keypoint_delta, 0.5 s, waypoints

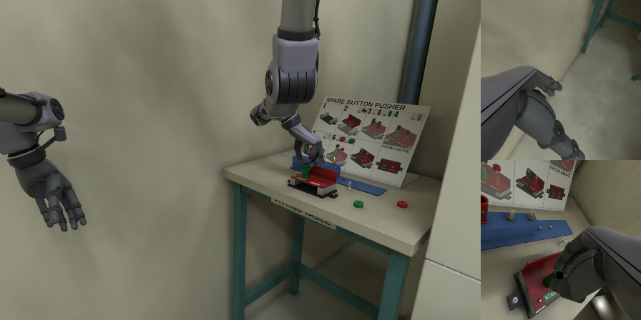R 224 307 948, -1 100 1, 98 1 -19, 13, tips 15 32 123, 22 60 124, 5 61 124, -12 43 55, -28 40 51. L -362 319 567, 40 79 -46, 12 -54 -83, 96, tips 15 12 123, 26 -105 124, 5 -106 125, -16 -106 122, -40 -102 103. Base. Camera 1253, 0 30 95, 100 -1 0

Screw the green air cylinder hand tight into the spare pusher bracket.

R499499499524501527480500468t500499500i500502500m500501500r500498502l500500500 L500500501500500499500500499 B500500500
